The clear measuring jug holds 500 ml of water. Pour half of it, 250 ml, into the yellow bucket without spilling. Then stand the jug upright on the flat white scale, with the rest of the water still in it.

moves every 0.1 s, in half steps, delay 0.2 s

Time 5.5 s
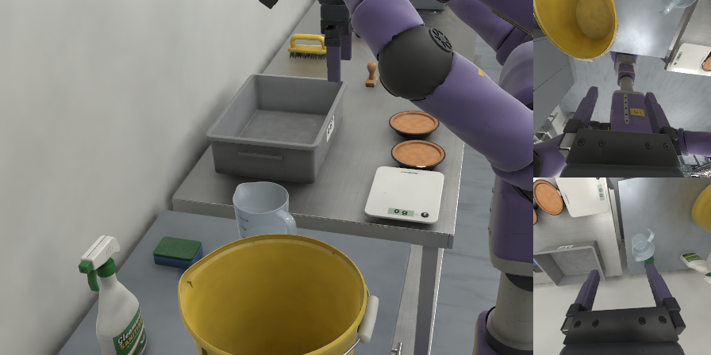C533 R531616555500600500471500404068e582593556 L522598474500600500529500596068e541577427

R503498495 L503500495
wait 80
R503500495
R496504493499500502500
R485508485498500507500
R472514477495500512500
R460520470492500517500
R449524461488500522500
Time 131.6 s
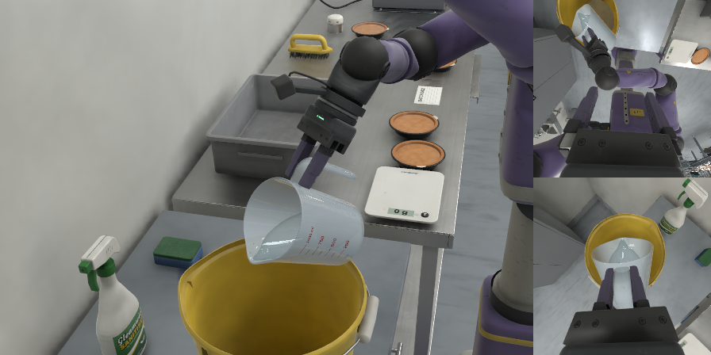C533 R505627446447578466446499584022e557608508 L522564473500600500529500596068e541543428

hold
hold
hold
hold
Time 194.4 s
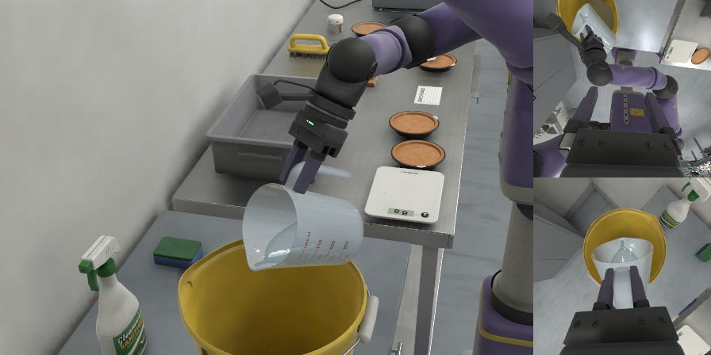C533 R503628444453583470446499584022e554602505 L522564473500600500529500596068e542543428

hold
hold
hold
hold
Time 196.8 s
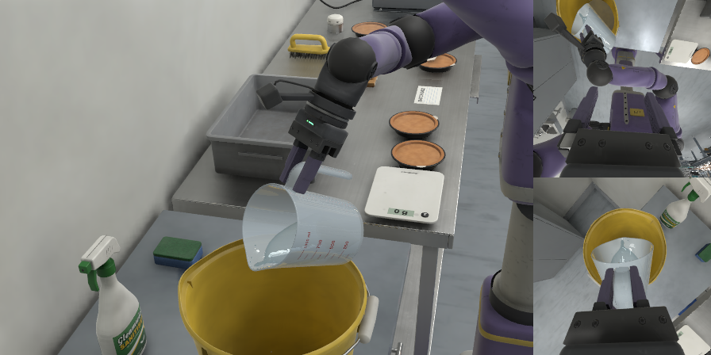C533 R503628444453583470446499584022e554602505 L522564473500600500529500596068e542543428

hold
hold
hold
hold
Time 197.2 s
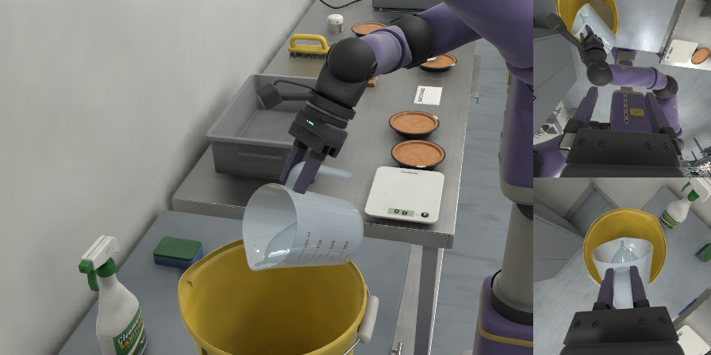C533 R503628444453583470446499584022e554602505 L522564473500600500529500596068e542543428

hold
hold
hold
hold
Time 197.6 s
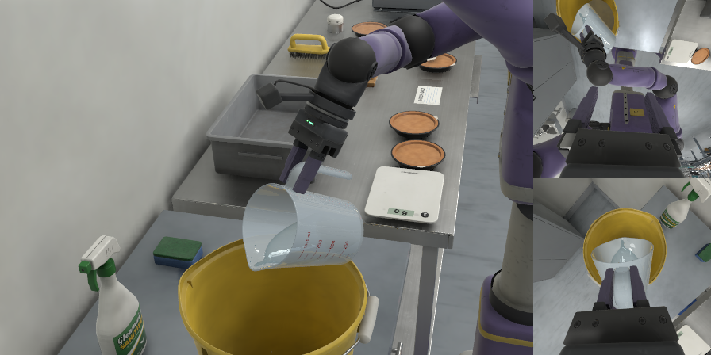C533 R503628444453583470446499584022e554602505 L522564473500600500529500596068e542543428

hold
hold
hold
hold
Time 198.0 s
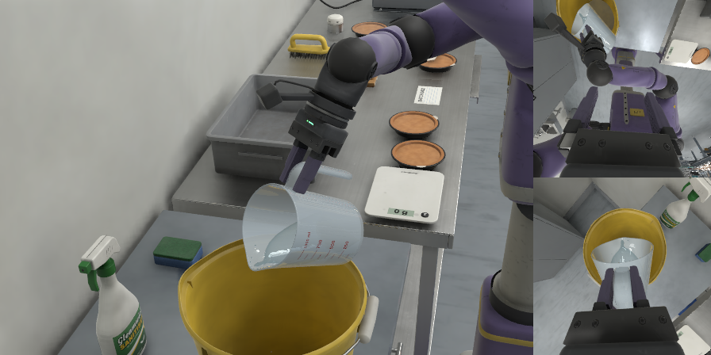C533 R503628444453583470446499584022e554602505 L522564473500600500529500596068e542543428

hold
hold
hold
hold
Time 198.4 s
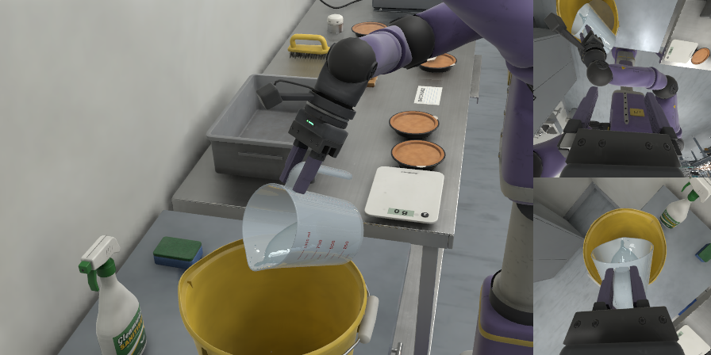C533 R503628444453583470446499584022e554602505 L522564473500600500529500596068e542543428

hold
hold
hold
hold
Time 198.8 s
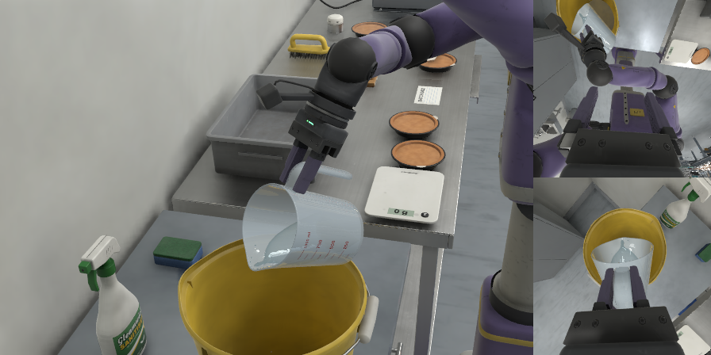C533 R503628444453583470446499584022e554602505 L522564473500600500529500596068e542543428

hold
hold
hold
hold
